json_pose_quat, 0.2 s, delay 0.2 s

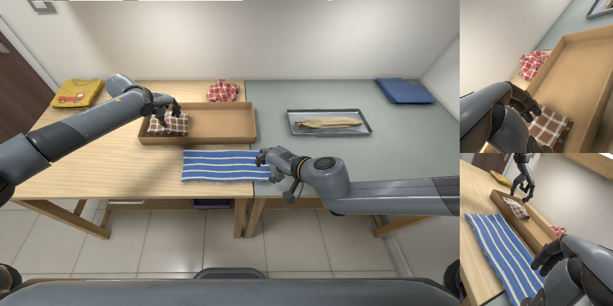R 437 -117 98, 16 16 -97, 85 48 22, 44, tips 17 17 123, 26 77 125, 6 77 124, -13 40 66. L 662 227 104, 0 0 -100, -88 47 0, 47, tips 17 -15 124, 26 -79 125, 6 -79 125, -13 -41 67. Base. Head 0 54. Camera 123 0 634, 58 0 -81, 0 -100 0
{"right": {"position": [0.437, -0.117, 0.098], "rotation": [0.028, 0.496, 0.861, 0.109], "gripper": 0.044, "thumb": [0.017, 0.017, 0.123], "index": [0.026, 0.077, 0.125], "middle": [0.006, 0.077, 0.124], "ring": [-0.013, 0.040, 0.066]}, "left": {"position": [0.662, 0.227, 0.104], "rotation": [0.003, -0.514, 0.858, 0.000], "gripper": 0.047, "thumb": [0.017, -0.015, 0.124], "index": [0.026, -0.079, 0.125], "middle": [0.006, -0.079, 0.125], "ring": [-0.013, -0.041, 0.067]}, "base": [0.000, 0.000, 0.000], "head": [-0.001, 0.949]}

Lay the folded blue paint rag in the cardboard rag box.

{"right": {"position": [0.443, -0.096, 0.099], "rotation": [-0.001, 0.409, 0.908, 0.086], "gripper": 0.046, "thumb": [0.017, 0.016, 0.123], "index": [0.026, 0.078, 0.125]}, "left": {"position": [0.636, 0.188, 0.110], "rotation": [0.004, -0.410, 0.912, 0.000], "gripper": 0.046, "index": [0.026, -0.078, 0.125]}}
